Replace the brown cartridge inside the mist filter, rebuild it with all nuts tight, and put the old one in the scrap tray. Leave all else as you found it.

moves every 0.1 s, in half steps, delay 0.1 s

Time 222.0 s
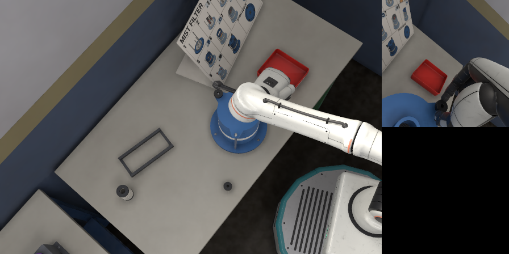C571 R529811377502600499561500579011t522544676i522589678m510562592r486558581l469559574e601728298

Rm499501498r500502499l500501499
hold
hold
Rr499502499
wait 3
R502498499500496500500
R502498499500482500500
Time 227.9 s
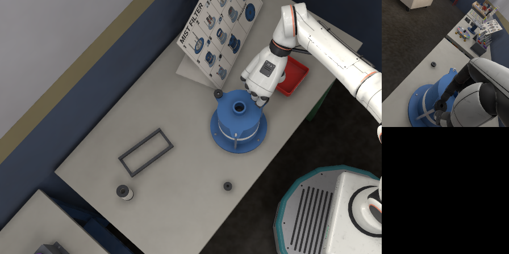C571 R530811376499600501439500421011t522544676i522589678m509563589r485561580l469560572e600733318

hold
R501496498
hold
R500494500
hold
R502500499
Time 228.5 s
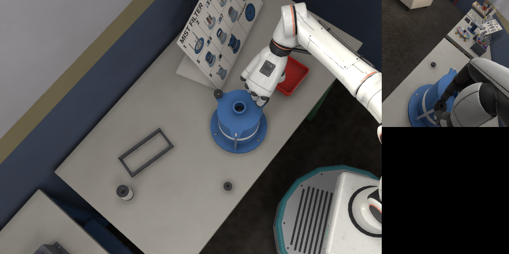C571 R530810376499600501439500421011t521544676i522589678m509563589r485561580l469560572e600733318

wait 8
Rt501509498i501490497
hold
hold
hold
hold
hold
hold
hold
Rt501506498i501493498
Rt500502500i500498500
Rt500499500i500501500
Rt500499500i500501500
Rt500498500i500502500
Rt500498500
hold
Rm500500503r500499502l500499502
Rt500499500m500499507r501496505l501497504
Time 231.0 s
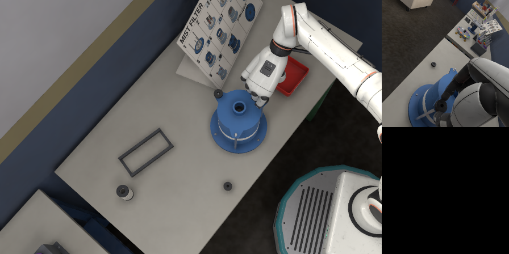C571 R531811376498600501439500421015t521541677i522592678m509563589r485561580l469560572e600733318

Ri499500500m500499505r500497509l501497508
Rm500499509r500499505l501499504
Rm500500506r500500503l500500502
Rm500501506r500500503l500500502
Rm500500503
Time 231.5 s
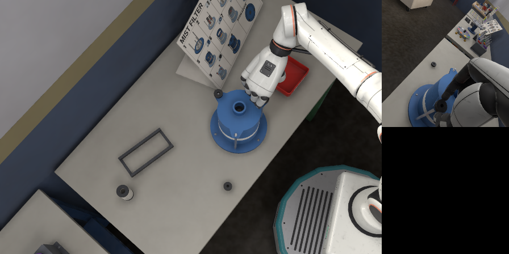C571 R531811376498600501439500421016t521541676i521593679m509562600r486558588l469557579e600733318

Rm500500503r500500503
Rm500500503r500500503l501500502
Rm500500503r500500503l501500502
hold
Rl500499502
hold
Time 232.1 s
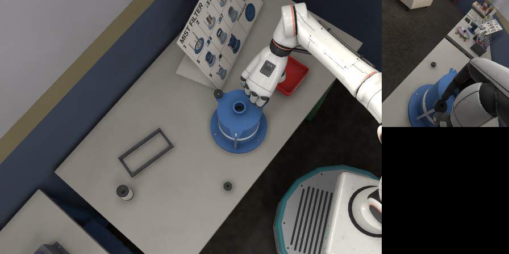C571 R531811376498600501439500421015t521541676i521593678m509561605r486558593l469556584e600733318

hold
R501502498
R502504499
R502504499
R502502499
R501502498
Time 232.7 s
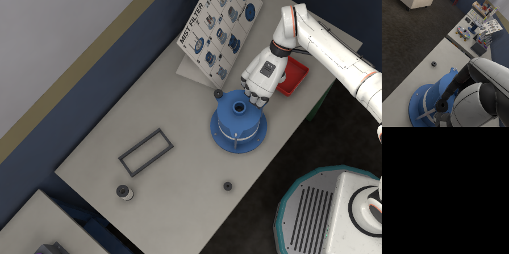C571 R531812376499600501439500421015t521541676i521593678m509561605r486558593l469556584e600733318

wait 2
Ri500498499
Rt500505500i500493500
Ri500494500
Ri500499500
Rt501501500i501496499
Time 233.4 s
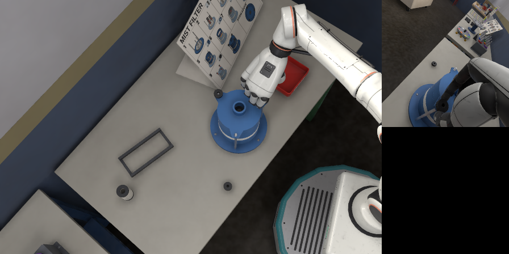C571 R531812376498600501439500421012t521543677i521590679m509562605r486558593l469556584e600733318

Rt501505499i501492498m500500498r500500498l501500499
Rt501509497i502488497m500499495r500500496l501501496
Rr500500496
Rm500500495r500500496l501501496
Rm500500495r500500496l501501497
Rt501509498r500501496l501501497
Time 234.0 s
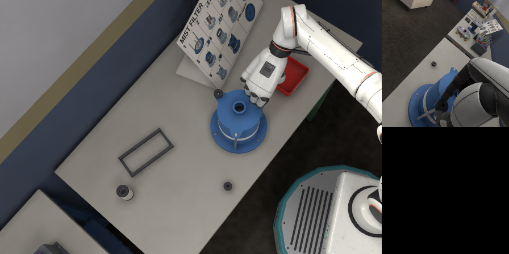C571 R530812376498600501439500421010t521544676i522589678m509562598r486558588l470557579e600733318

Rm500500496r500501496l500501497
Rm500500496r500501496l500501497
hold
Rm500500496r500501496l500501497
hold
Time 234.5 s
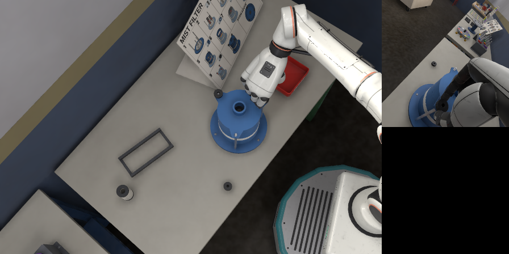C571 R530812376498600501439500421010t521544676i522589678m510562592r486559582l470559574e600733318

Rm500501497r500501497l500501498
R501498498m500502498r499502498
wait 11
Rt501506499i501492498
Rt500502500i500498500
Rt500499500i500501500
Rt500499500i500501500
Rt500498500i500502500
Rt500498500i500502500
Rt500497500i500503500
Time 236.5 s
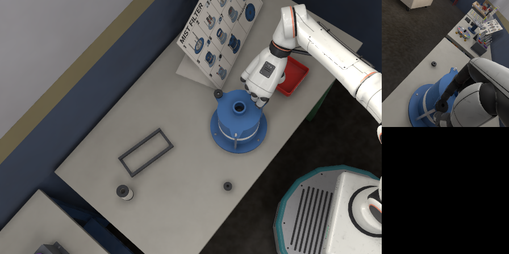C571 R530812376498600501439500421015t521541677i522591679m510564589r485561579l469560572e600733318

Rt500498500i499503500m500500503r500499502l500499502
Rm500496506r501495505l501497507
Rm499498510r500498508l500498505
Ri500500499m499499506r500499505l501498507
Ri500499499m500500504r500500503l501499506
